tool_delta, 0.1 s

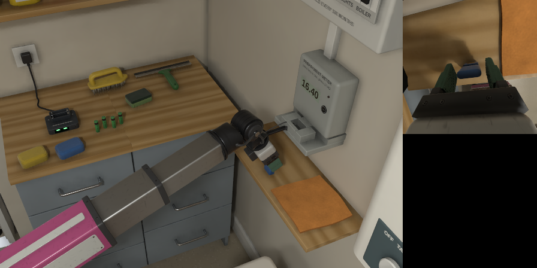R 205 933 972, 46 87 20, 39 0 -92, 60. Camera 1888, 0 65 76, 100 0 0

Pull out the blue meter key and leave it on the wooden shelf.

R500500500500500500511
